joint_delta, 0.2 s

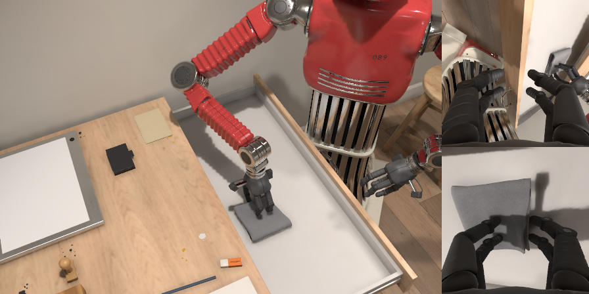R joints 55 48 -75 112 -128 75 18, 446 -191 560, 9 9 -99, -70 -70 -13, 47, tips 18 -31 147, 18 32 146, -18 32 147, -18 -32 146. L joints 76 68 -110 138 46 -34 -149, 327 137 638, 16 -57 -81, 60 -60 53, 40, tips 18 28 146, 18 -28 146, -18 -28 146, -18 28 147. Torso joints 270. Camera 1215 30 1793, -59 -26 -76, -35 93 -4

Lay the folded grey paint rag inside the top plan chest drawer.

R498506500506500499500499t500500500i500500500m500500500 Lt500500500i500499501m500500500r500500500
